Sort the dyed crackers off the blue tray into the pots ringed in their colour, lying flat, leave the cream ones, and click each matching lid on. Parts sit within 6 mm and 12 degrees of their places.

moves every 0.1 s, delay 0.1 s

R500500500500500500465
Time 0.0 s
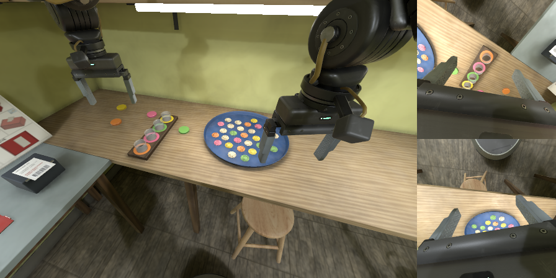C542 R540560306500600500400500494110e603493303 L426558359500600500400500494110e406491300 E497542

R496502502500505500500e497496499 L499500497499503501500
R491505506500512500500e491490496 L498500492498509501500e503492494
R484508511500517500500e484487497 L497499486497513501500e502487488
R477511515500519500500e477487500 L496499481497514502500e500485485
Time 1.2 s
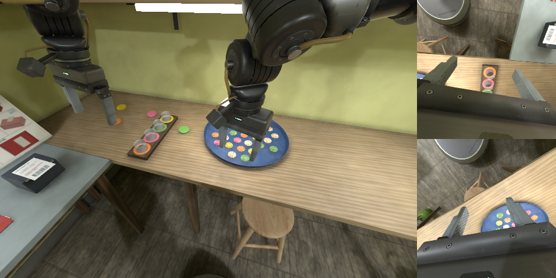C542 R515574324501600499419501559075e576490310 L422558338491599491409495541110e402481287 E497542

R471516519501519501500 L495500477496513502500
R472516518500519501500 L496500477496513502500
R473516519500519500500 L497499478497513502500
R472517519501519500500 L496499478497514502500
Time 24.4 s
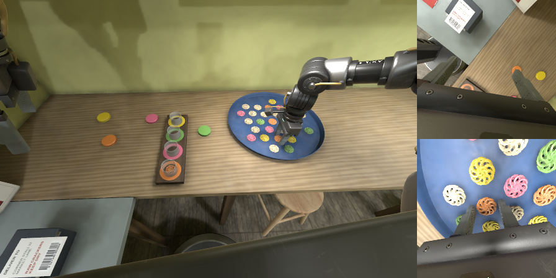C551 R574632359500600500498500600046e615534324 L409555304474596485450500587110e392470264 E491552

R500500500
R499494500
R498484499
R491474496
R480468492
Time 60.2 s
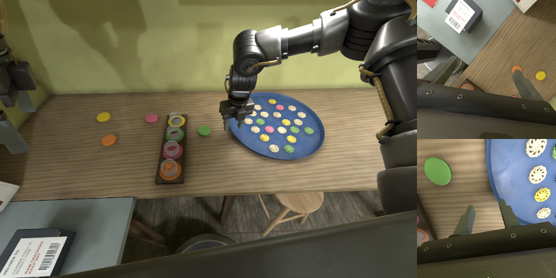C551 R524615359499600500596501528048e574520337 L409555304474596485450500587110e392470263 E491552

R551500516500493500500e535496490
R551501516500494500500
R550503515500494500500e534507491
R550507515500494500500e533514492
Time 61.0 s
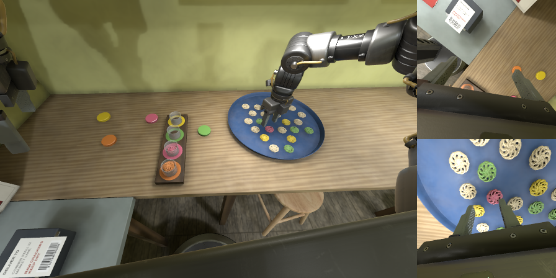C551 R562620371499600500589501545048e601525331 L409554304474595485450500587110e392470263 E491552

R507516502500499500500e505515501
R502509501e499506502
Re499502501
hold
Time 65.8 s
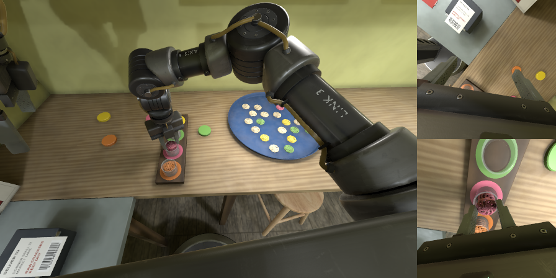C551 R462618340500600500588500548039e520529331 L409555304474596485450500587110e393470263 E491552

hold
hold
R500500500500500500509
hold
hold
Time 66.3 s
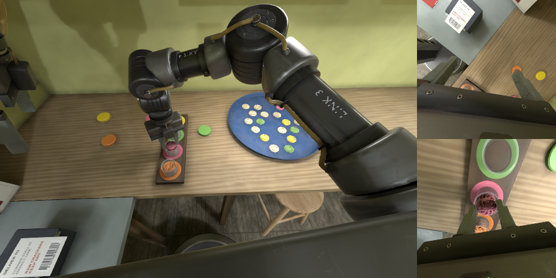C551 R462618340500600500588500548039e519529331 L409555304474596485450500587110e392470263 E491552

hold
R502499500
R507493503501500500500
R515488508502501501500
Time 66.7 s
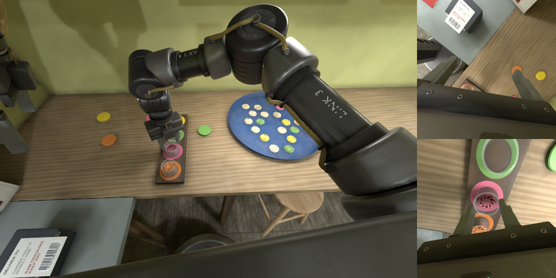C551 R462618340500600500588500548048e520529331 L409555304474596485450500587110e393470263 E491552

R527490515502502501500
R539496522501502501500
R545500525501502501500
R547500526
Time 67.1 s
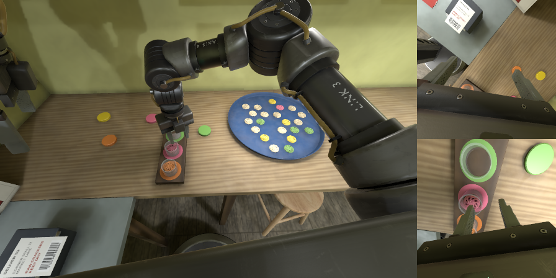C551 R473615346499600503589500546048e531526335 L409555304475596485450500587110e393470264 E491552

R547500526501501500500
R547499526502502500500
R547500526502502501500e542496504
R547500526502502501500
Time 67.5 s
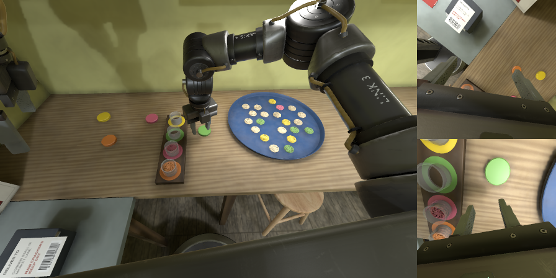C551 R493615357498600504590500544048e550525339 L409555304475596485450500587110e392470263 E491552

R548500526
R547500526501502500500
R547500526502502501500
R546499526502502501500
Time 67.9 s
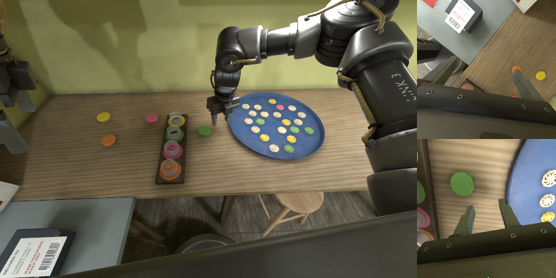C551 R512615368497600506591500541048e567525339 L409555304475596485450500587110e392470263 E491552

R547499526
R547500526501502500500
R546500526502502500500e526499494
R547500526502502500500e523499494
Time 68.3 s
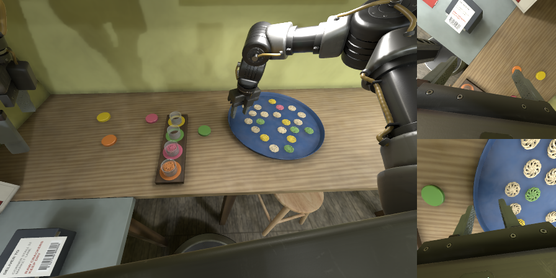C551 R532615379496600508592500539048e581525338 L409555304474596485450500587110e392470263 E491552

R547499526502502501500
R547500526502502501500
R547500526502501500500
R547501526502501500500
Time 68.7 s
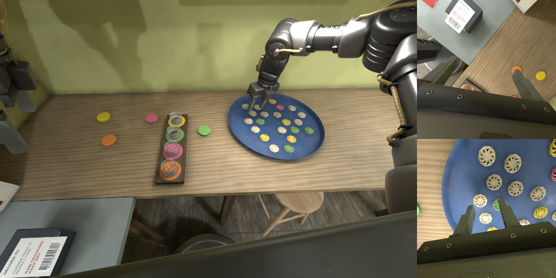C551 R552615390495599511593501537048e590526335 L409555304474596485450500587110e392470263 E491552

R546501526502502500500
R547503526502502500500e506514501
R546507526502502501500
R544512525502502501500
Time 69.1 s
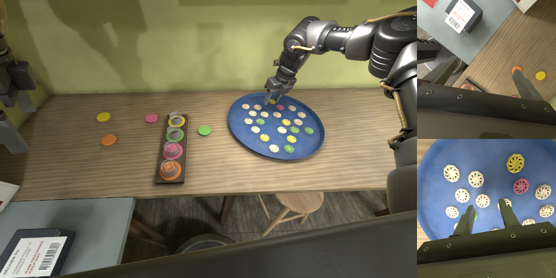C551 R572615401495599513594500535048e594530335 L409555304474596485450500587110e392470263 E491552

R536518521502502500500e493526507
R526522515502502500500
R515522508
R506516504
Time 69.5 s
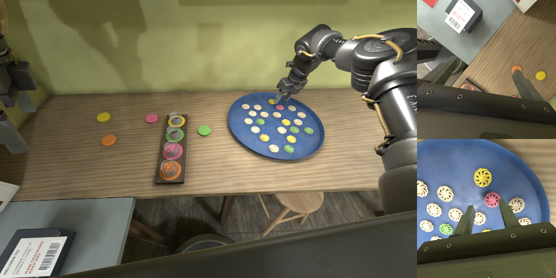C551 R588623410494599516595501532048e591540337 L409555304474596485450500587110e392470263 E491552

R501509502
hold
R500500500
hold
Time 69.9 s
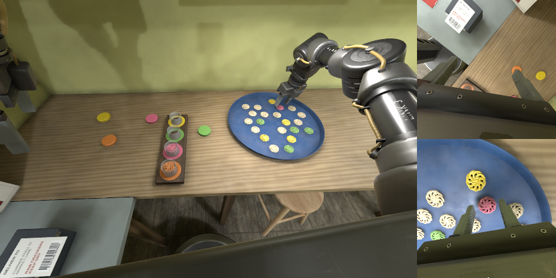C551 R589627411494599516595500532048e589544338 L409555304474596485450500587110e392470263 E491552

hold
R500504500
R500509500
R499511500
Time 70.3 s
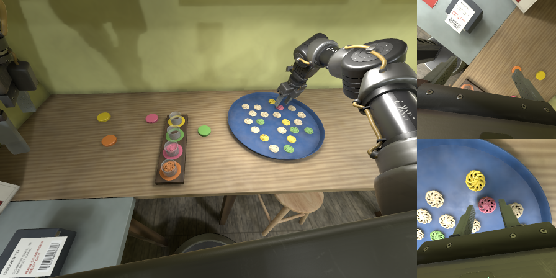C551 R589628411494598516595500532048e590544338 L409555304474595485450500587110e392470263 E491552

R499510500
R500506500
hold
hold
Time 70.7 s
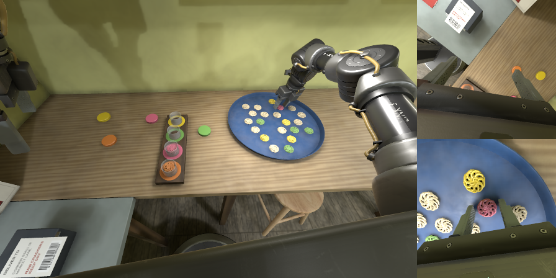C551 R589632411494598516595500532048e589547338 L409555304474595485450500587110e392470263 E491552

hold
R500500499500500500489
hold
R500499500
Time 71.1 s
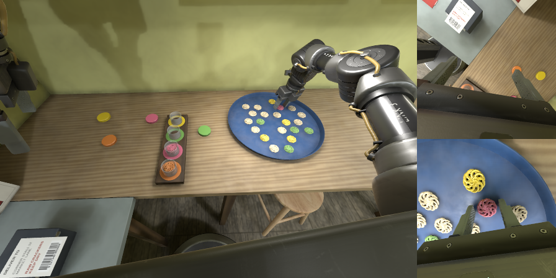C551 R589632411494598516595500532048e589547338 L409555304474595485450500587110e392470263 E491552

hold
hold
hold
R499494499
R498484498
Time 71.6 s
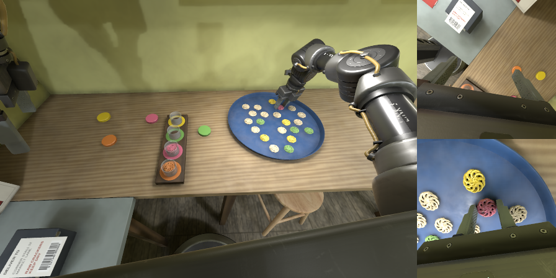C551 R589632411494598516595500532039e589547338 L409555304474596485450500587110e392470263 E491552

R491473495
R480466489
R469468483
R461476478
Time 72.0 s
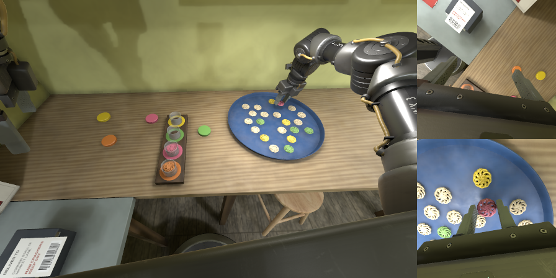C551 R585622409494598517595500532039e593539336 L409555304474595485450500587110e392470263 E491552

R456487475
R452494474
R452499473500500500500
R451500473e492494502
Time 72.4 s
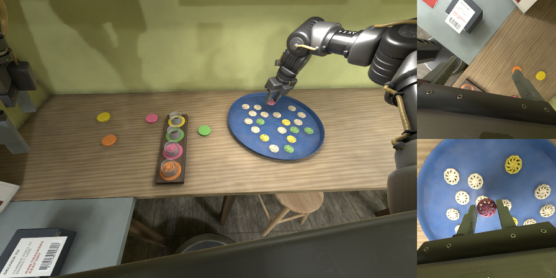C551 R567615399495598517595500532039e597533334 L409555304474595485450500587110e392470264 E491552

R452500473
R451500473
R452501473
R452501474
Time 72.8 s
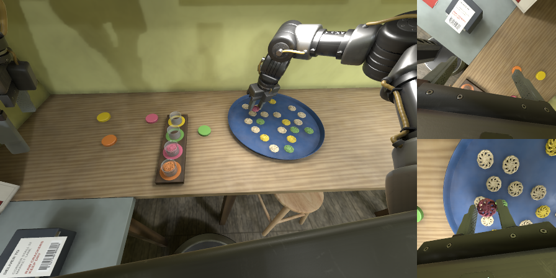C551 R549615389495598517595499532039e593531335 L409555304474595485450500587110e392470263 E491552

R452500474
R451499474e470496507
R452500473e464487505
R452500473e462488504
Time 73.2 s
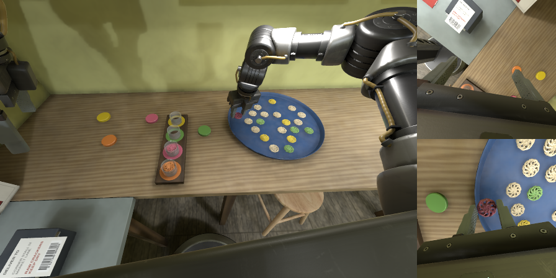C551 R526615377495598517595500532039e582530339 L409555304474595485450500587110e392470263 E491552

R452500473e461494504
R452500473
R452500473
R452500473e454495498
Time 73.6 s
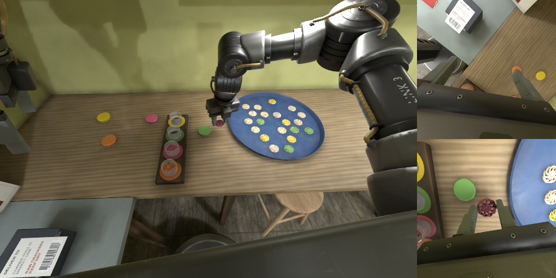C551 R506615366495598517595500532039e565527340 L409555304474595485450500587110e392470264 E491552

R452500473e452490494
R452500474e452493492
R452500473
R452500473
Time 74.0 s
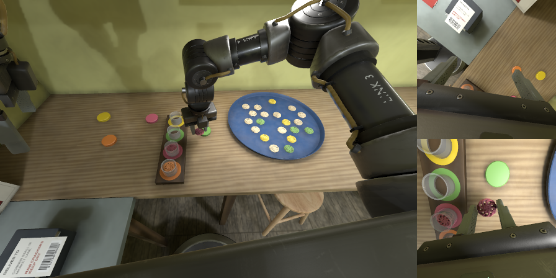C551 R486615354495598517595500532039e546524338 L409555304474595485450500587110e393470263 E491552

R455501475
R461502478
R471505484
R481508490
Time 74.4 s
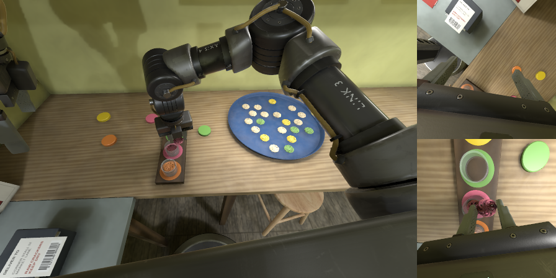C551 R467616344495598517595500532039e527526334 L409555304474595485450500587110e393470263 E491552

R491508495
hold
R500501500
hold
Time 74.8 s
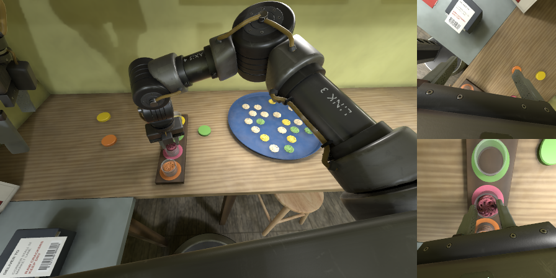C551 R462618341495598517595500532039e522528332 L409555304474595485450500587110e393470263 E491552

hold
R500500500500500500509
hold
hold
hold
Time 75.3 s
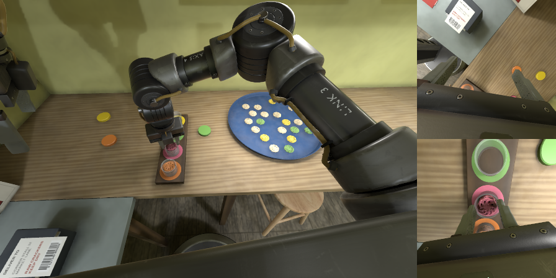C551 R462618341495598517595500532048e522528332 L409555304474596485450500587110e392470263 E491552

R504496502499499500500
R512490505498498500500
R524489511498497499500
R538494517498496499500
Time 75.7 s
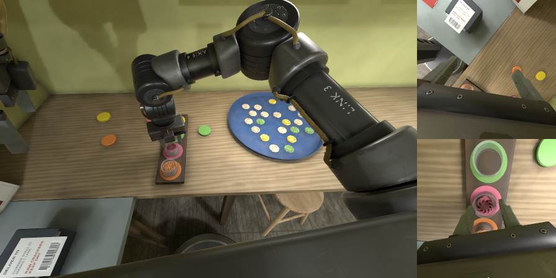C551 R464617342494599515594500533048e525527333 L409555304475596485450500587110e393470263 E491552

R547498521498496499500e545494513
R551500523497496499500e548494511
R552500523497497499500
R552500523498497499500
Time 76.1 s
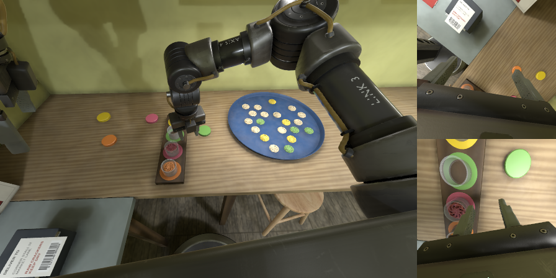C551 R482615350495599512592500538048e542524337 L409555304474596485450500587110e392470263 E491552

R553500524498496499500
R553500524498496499500
R552500523498497499500
R552500523498497498500
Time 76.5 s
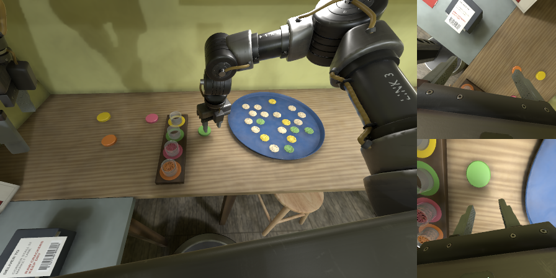C551 R504615360495600509590500543048e562524340 L409555304475596485450500587110e392470263 E491552

R552499524498497498500e535495495
R552499524498496499500
R552500523498496499500
R552502523498497498500
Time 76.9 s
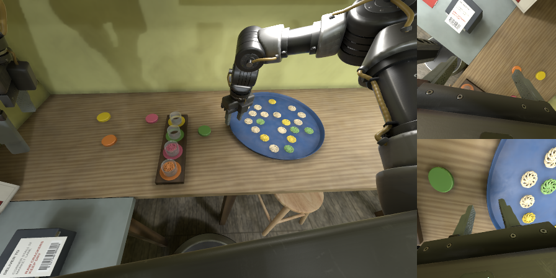C551 R526615370497600505588500548048e578523338 L409555304475596485450500587110e392470263 E491552

R552505523498497498500
R550509523498496499500
R546515521498496499500
R537521517498497498500
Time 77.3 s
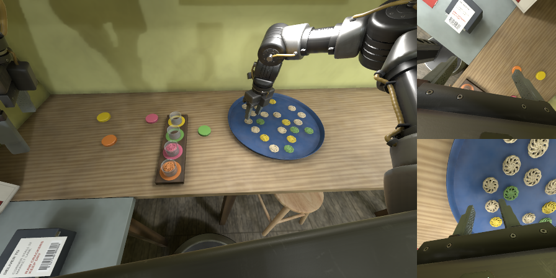C551 R547617380498600502585500552048e588525336 L409555304474596485450500587110e392470263 E491552

R524523511499498498500e504520503
R512520505
R505513501
R501505500
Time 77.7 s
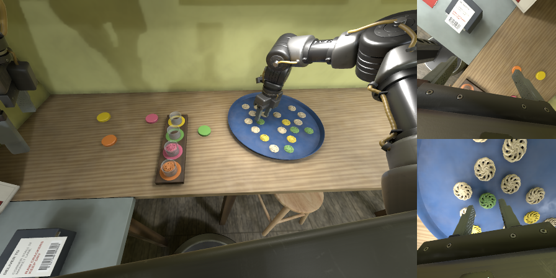C551 R559626385500600500583500555048e590533337 L409555304474596485450500587110e392470263 E491552

R500501500500500500500
hold
hold
R500505500
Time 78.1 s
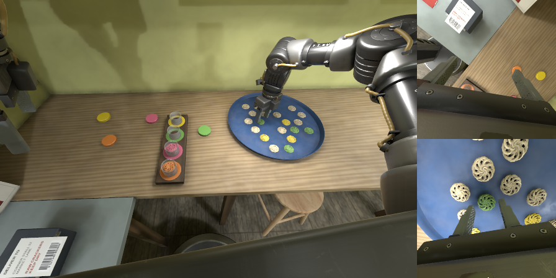C551 R559628385500600500583500555048e590534337 L409555304474596485450500587110e392470264 E491552

R500509500
R500511500
R499509500
R499505500
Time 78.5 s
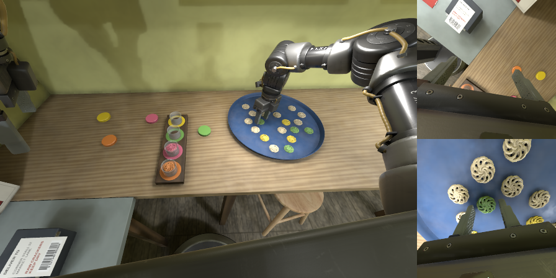C551 R559630385500600500583500555048e589536338 L409555304474596485450500587110e392470264 E491552

hold
hold
R500500499500500500489
hold
hold
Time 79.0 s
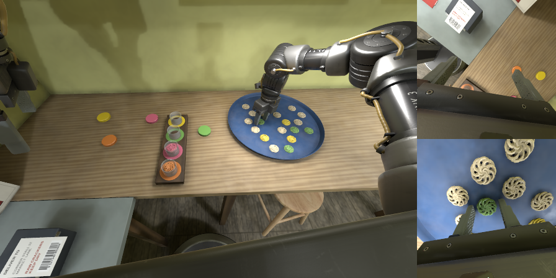C551 R559632385500600500583500555048e589536338 L409555304474596485450500587110e392470264 E491552

hold
R500498500
R499489500
R495478499
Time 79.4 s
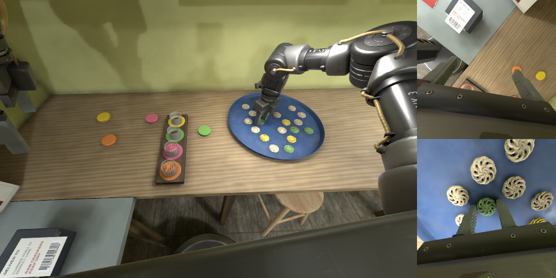C551 R559631385500600500583500555039e589536338 L409555304474595485450500587110e392470263 E491552

R484469496
R471465493
R459472490
R451482489
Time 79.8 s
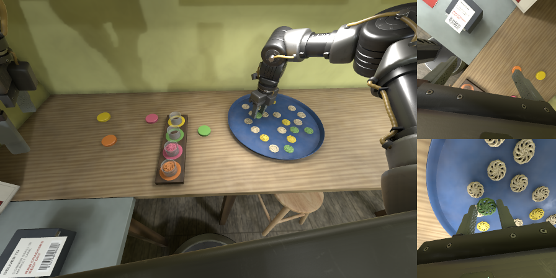C551 R550619383500600500583500555039e587529337 L409555304474595485450500587110e392470264 E491552

R447491488
R446496487
R447500486
R446500487e459498503
